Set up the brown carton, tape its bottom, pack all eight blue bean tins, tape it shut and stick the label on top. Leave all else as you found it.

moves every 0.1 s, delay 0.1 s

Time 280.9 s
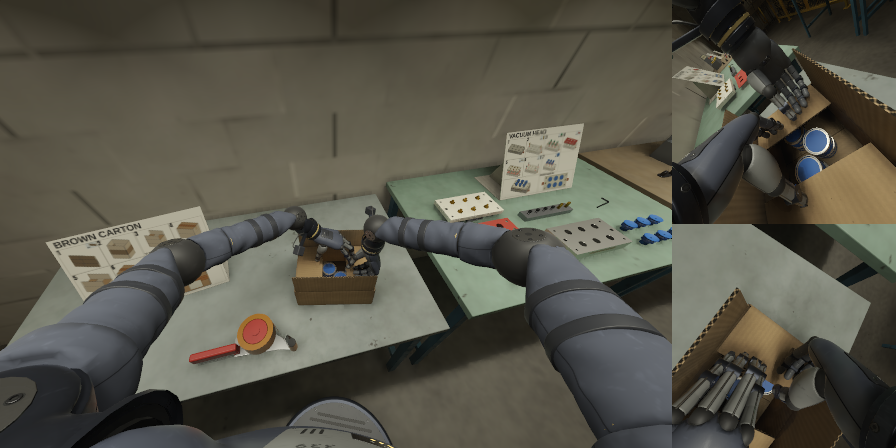C547 R517667357435576500576565501015t515532624i521562626m504561625r487563622l472565609e579577306 L501669367503600500400503499096t515511623i522394624m504393625r487393622l472396602e427594315 E509547

L498506500
hold
R501500501 Lt500497501
Lm500502501
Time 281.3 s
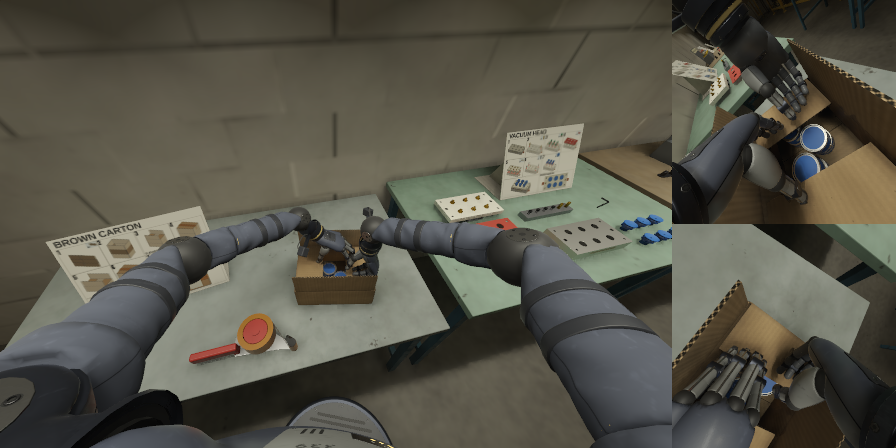C547 R517667357435576500576565501016t515532624i521562626m504562625r487563622l472565609e578577306 L501671368500600500400500500096t516509624i522394624m504392625r487393622l472396602e429594316 E509547

Lt500498501
hold
R502494500 Lt500498500
R505484499 Lt499499500
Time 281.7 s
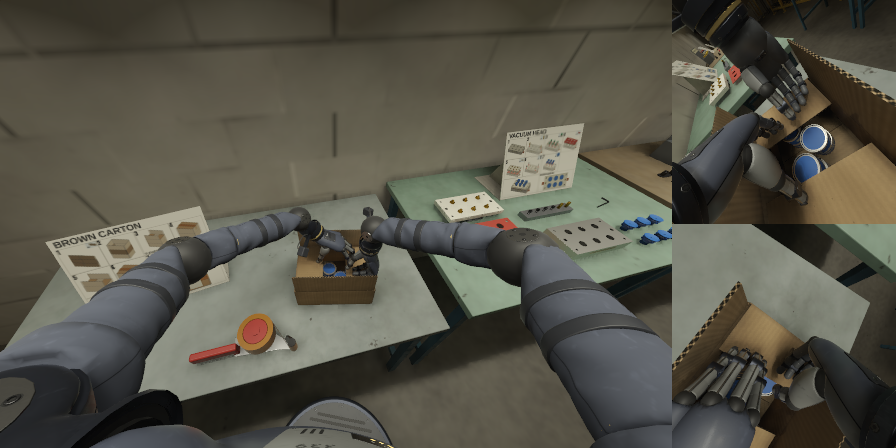C547 R517667357435576500576565501016t515532624i521562626m504563625r487563622l472565609e578577306 L501671368500600500400500500096t516510624i522394624m504393625r487393622l472396602e428594316 E509547

R509471499 Lm499502500
R512459497500499500500 L500503499t499499500
R511457494502497501500e525470498 Lt499499500
R506465489504495502500 L499503500
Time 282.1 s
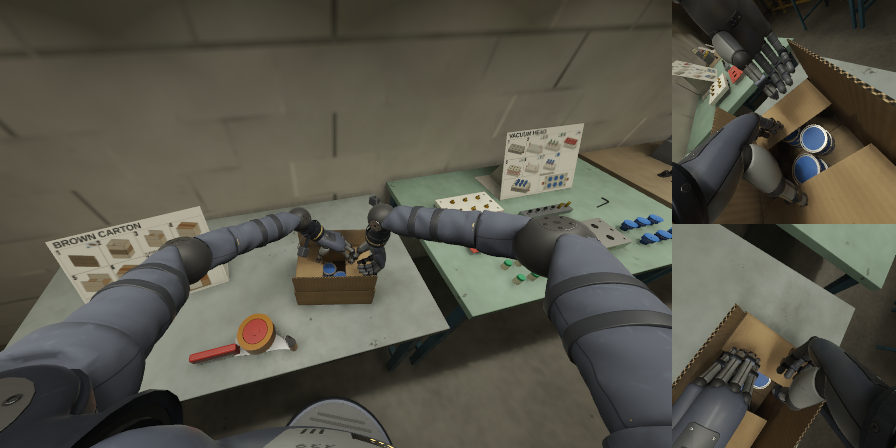C547 R521653356435576500576565502016t515532624i521562626m504563625r487563622l472565609e585570306 L502671367500600500400500500096t515511623i522394624m504394625r487393622l472396602e428594316 E509547

R500476485507492503500
R495485482510490504500 Lt500498500
R493491479512488505500 Lm500501501
R491493478512487505500
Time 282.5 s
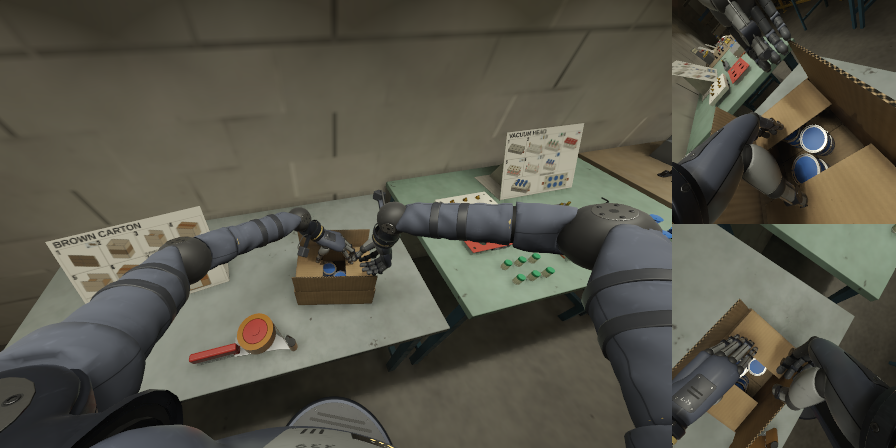C547 R520643349432573501572567520016t515532624i521562626m504563625r487563622l472565609e595561303 L502671367500600500400500500096t515512623i522394624m504394625r487393622l472396602e429594316 E509547

R491493478512487505500 Lt500497501
R490494478513487506500 Lt500496501
R491496480512487506500e514501491
R492497484511489505500
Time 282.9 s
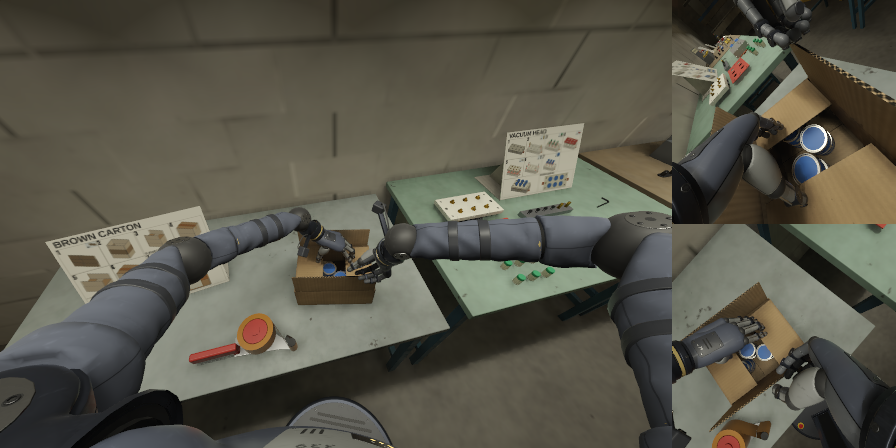C547 R516640339426567500560566546016t515532624i521562626m504563625r487563622l472565609e603561299 L502671367500600500400500500096t515511623i522394624m504394625r487393622l472396602e429594316 E509547

R494501493508492503500
R497509504504495502500 Lt500497500
R498513514
R500512520 Lm500502500
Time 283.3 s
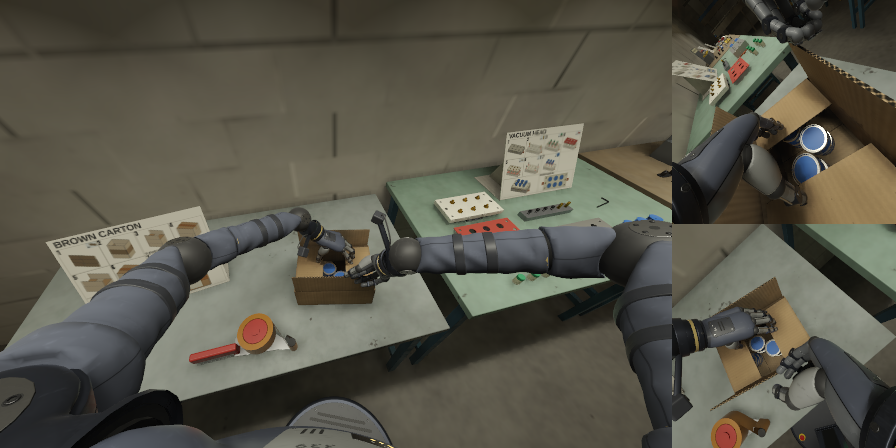C547 R513642338423564499552563558016t515532624i521562626m504563625r487563622l472565609e605563297 L501671368500600500400500500096t515510623i522394624m504393625r487393622l472396602e429595316 E509547

R500511522
R500513522e488503507
R500516522m500504501
R500519522r500505501
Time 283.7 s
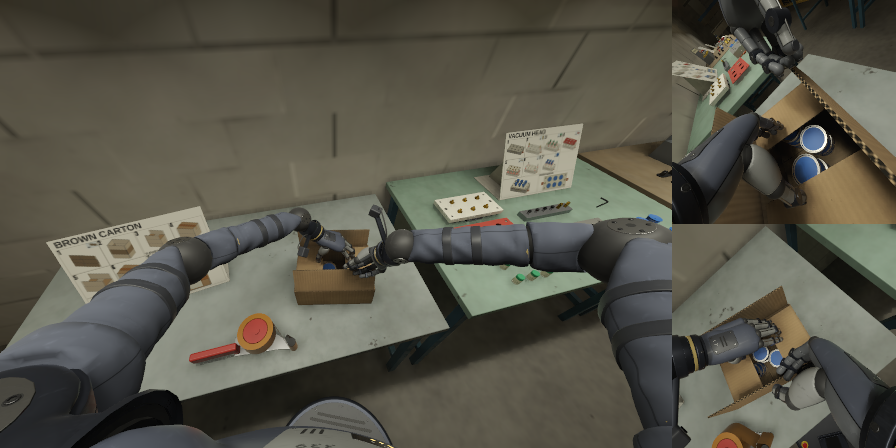C547 R513645347423564499552562558014t515532624i521562626m504558624r488559621l472565609e601564300 L501671368500600501400500500096t515509622i522394624m503394625r487393622l472396602e429595316 E509547

R500522520m499506502r500506501 L499503501
R500524517m499507503r500507501 L499500501t501499501m501501501
R500522512m499507503 L499489502
R500519505m498507503r500508502 L498471504
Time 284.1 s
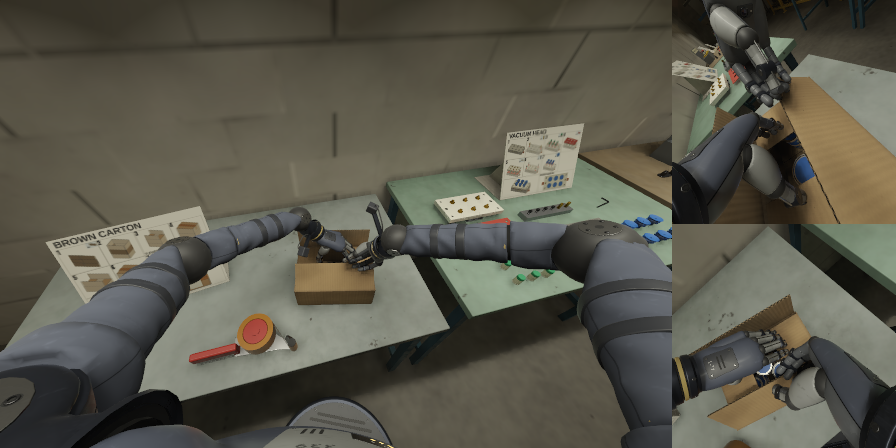C547 R513652356423564499552562559015t515532624i521562626m505561625r488560621l472565609e596568301 L502670367500600500400500499096t515509623i522394624m504394625r487393622l472396602e429594316 E509547

R501517502 L497456507t500484502i499508501m500509499r500508500l500506503
R501517501e493508501 L496448509t499484501i499512501m500511499r500512500l501509505e486474508
R501518501e492508502 L495450510500498500500t499486501i500513501m500511500r500511500e487474507
R501518502m498501500 L494458511500496499500t500490500i500512500m500512500r500511500l500506503e488479504
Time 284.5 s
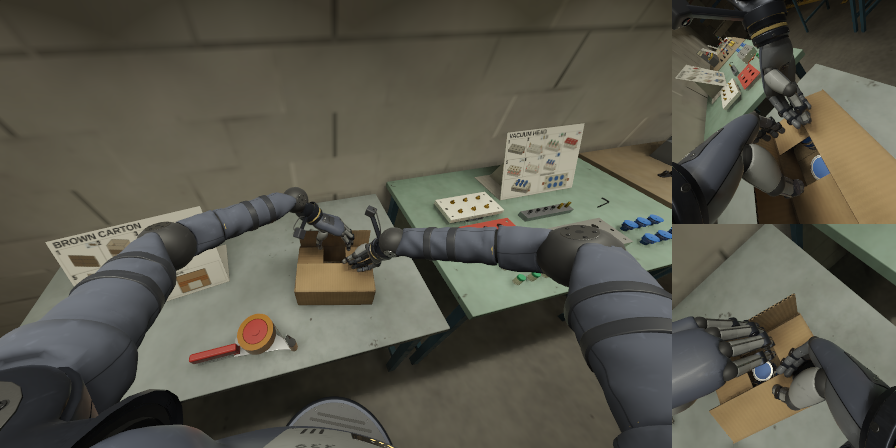C547 R513657358423564499551562559018t515532624i521562626m504566627r488565622l472565609e593571302 L500651371500600501400500499076t515495625i521404625m504404625r487403622l472403606e423587318 E509547

R501517501m498499499r499503501 L493470512500492497500t500490500i500512500m500512500r500512500l500507503
R501514500r499502501 L494482514501487494500t500491500i500511500m499512500r500512500l500509502
R501511500m499499499 L495492514501484493500t500491500i500511500m499512500r500512500l500511501
R500509500m501498500r499501500 L496497513501483493500t500492500i500512500m500512500r500512500l500512500
